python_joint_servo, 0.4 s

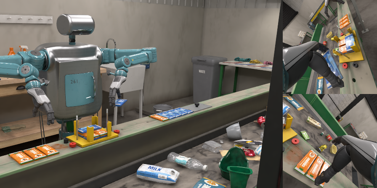R joints 72 90 -68 126 -119 61 -138, 432 -406 154, 2 -9 -100, 100 0 2, 96, tips 15 -26 115, 21 120 115, 4 120 117. L joints 102 32 -96 116 70 -53 31, 440 9 165, 9 3 -100, -51 86 -2, 96, tips 15 20 118, 21 -111 121, 4 -110 123. Torso joints 354. Base. Camera 1644 -1040 593, -68 70 -23, 71 70 3
right.servo_j([1.251, 1.573, -1.185, 2.192, -2.076, 1.073, -2.416])
right.gripper.move(0.096)
right.move_thumb(0.015, -0.026, 0.115)
right.move_index(0.021, 0.120, 0.115)
right.move_middle(0.004, 0.120, 0.117)
left.servo_j([1.773, 0.551, -1.683, 2.018, 1.223, -0.922, 0.547])
left.gripper.move(0.096)
left.move_thumb(0.015, 0.020, 0.118)
left.move_index(0.021, -0.111, 0.121)
left.move_middle(0.004, -0.110, 0.123)
torso.move(0.354)
base.move(0.000, 0.000, 0.000)

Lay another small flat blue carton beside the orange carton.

right.servo_j([1.251, 1.571, -1.185, 2.193, -2.079, 1.075, -2.414])
right.move_thumb(0.015, -0.027, 0.115)
right.move_middle(0.004, 0.120, 0.116)
left.servo_j([1.687, 0.831, -1.732, 2.254, 0.896, -1.095, 0.975])
left.move_thumb(0.015, 0.016, 0.120)
left.move_index(0.021, -0.106, 0.123)
left.move_middle(0.004, -0.107, 0.123)
